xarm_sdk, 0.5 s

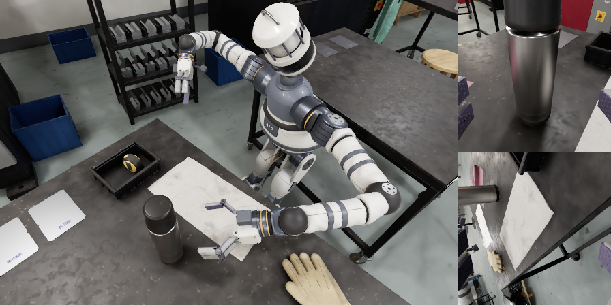R 365 -214 1019, 45 69 -57, -32 -48 -82, 120. L 557 308 1012, 79 -54 -30, -56 -83 0, 120. Camera 704 620 1683, -38 -56 -74, -85 53 4
right.set_servo_cartesian([364.9, -213.6, 1018.6, -125.0, 0.2, -33.3])
right.set_gripper_position(850)
left.set_servo_cartesian([557.4, 308.0, 1011.7, 179.4, -72.7, -33.7])
left.set_gripper_position(847)

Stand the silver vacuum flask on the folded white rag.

right.set_servo_cartesian([364.9, -213.3, 1018.5, -125.0, 0.2, -33.3])
left.set_servo_cartesian([591.8, 286.2, 1008.6, 179.3, -72.7, -33.4])
left.set_gripper_position(850)
